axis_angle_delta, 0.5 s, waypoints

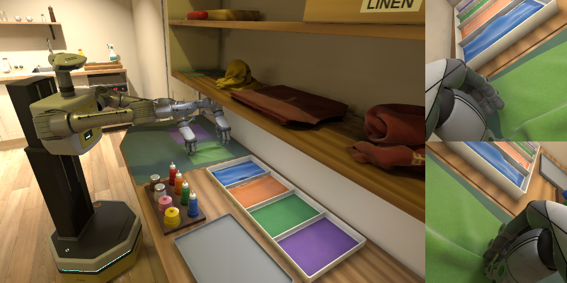R 654 53 26, 0 0 -100, 54 -84 0, 0, tips 18 45 133, 26 60 135, 7 58 134, -11 47 60. L 829 153 51, 0 0 -100, -55 84 0, 40, tips 14 -23 134, 25 -79 135, 7 -79 136, -11 -44 71. Base. Camera 796 -1111 699, -2 89 -46, 100 3 2

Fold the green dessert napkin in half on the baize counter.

right position: 0.0 0.0 0.0; thumb: 0.1 1.4 -0.5; index: -0.2 -0.8 -0.3; middle: -0.1 -0.5 -0.2; ring: 0.0 -0.1 0.0
left position: -0.3 0.2 -0.5; gripper: 5.7; thumb: -0.2 1.0 0.0; index: 0.0 -1.1 0.0; middle: 0.0 -1.0 0.0; ring: 0.0 0.0 -0.1
base: 0.0 0.0 0.0
